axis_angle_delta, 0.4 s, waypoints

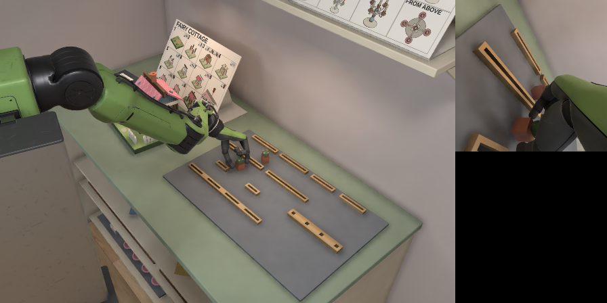R 248 -642 856, -54 -2 -84, 3 -100 0, 24, tips 15 19 124, 15 74 125, 6 43 74, -10 40 66. Base. Camera -763 -111 1859, 69 -33 -64, -43 -90 1

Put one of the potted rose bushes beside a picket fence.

position: 0.0 0.0 0.0; rotation: -0.40 -0.02 -0.91 0.5; gripper: 1.4; thumb: 0.0 0.6 0.0; index: 0.0 -0.8 0.0; middle: 0.0 0.0 -0.1; ring: 0.0 -0.1 -0.1
base: 0.0 0.0 0.1
